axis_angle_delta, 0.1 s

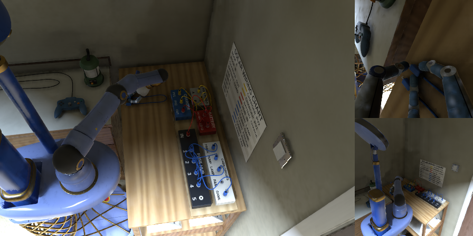R 291 504 800, -72 8 -69, 69 -8 -72, 23, tips 0 -19 146, 17 10 146, -17 10 146. Base. Camera 350 -536 2098, 12 55 -83, 99 -15 4

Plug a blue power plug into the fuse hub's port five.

position: 0.0 0.0 0.0; gripper: 2.2; thumb: 0.0 0.2 0.0; index: 0.0 -0.1 0.1; middle: 0.1 -0.1 0.1
base: 0.0 0.0 0.0
